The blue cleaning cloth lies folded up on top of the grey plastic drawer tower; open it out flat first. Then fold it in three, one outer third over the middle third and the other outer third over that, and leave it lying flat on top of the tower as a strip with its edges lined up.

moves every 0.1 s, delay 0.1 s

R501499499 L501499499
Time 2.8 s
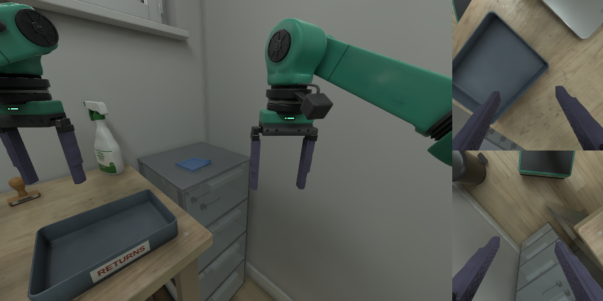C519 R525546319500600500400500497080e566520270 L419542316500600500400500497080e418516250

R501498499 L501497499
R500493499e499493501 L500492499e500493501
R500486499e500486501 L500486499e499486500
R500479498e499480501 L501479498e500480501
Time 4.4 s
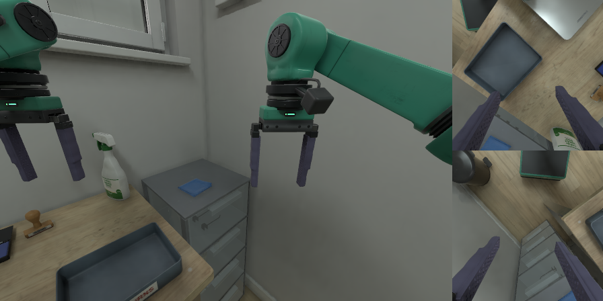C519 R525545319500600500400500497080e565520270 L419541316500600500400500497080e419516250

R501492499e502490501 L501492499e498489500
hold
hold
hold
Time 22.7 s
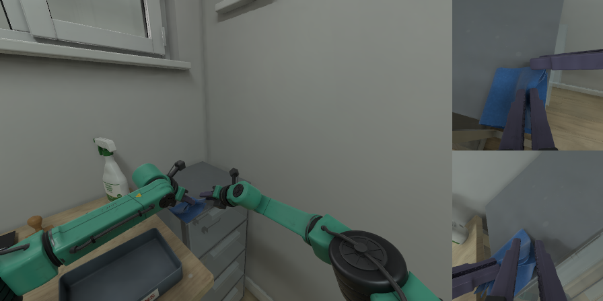C519 R476601389439547564574562525020e554565290 L467600379529574561590500457006e416566277

R494500491500500500491
R498501494
R502501498500500500487
R504501499
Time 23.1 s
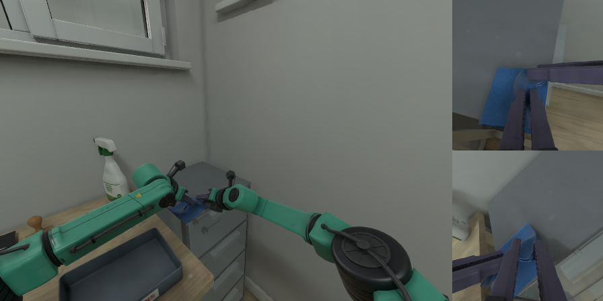C519 R475602387440547564574562525005e554563290 L467600379529574561590500457006e416566277

R504501499
hold
hold
hold
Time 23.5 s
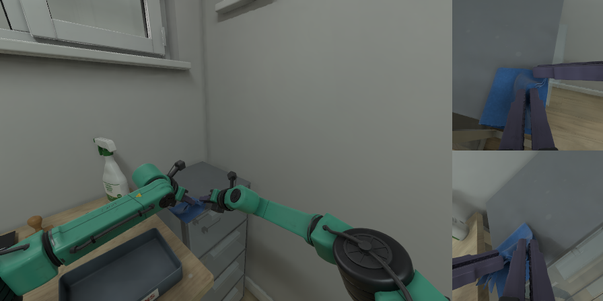C519 R475602387440547564574562525004e555564290 L467600379529574561590500457006e416566277

R501499499500500500495
hold
hold
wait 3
L503499498500500501510
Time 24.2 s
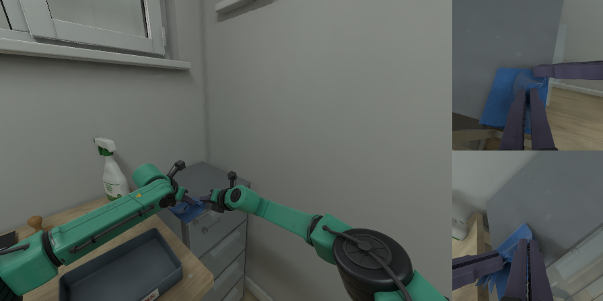C519 R476603387440547564574562525002e555564290 L467600379529574561590500457006e416566277

R500498498499501501500 L505499497500500501522
R500497499495504505500 L506499496500500500500
R500495499491507508500 L507499495500500500525
R500494500489508509500 L506499496
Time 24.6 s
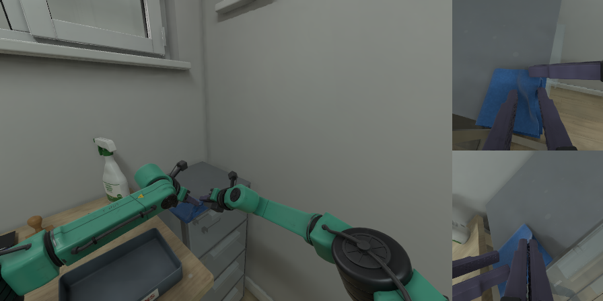C519 R475602387440548564571568516002e554563290 L469600378528574561590501457034e416566277

R499495500489508509500e493493501 L504499497
R499495499489509510500
R499494500489509510500
R499495500489508510500
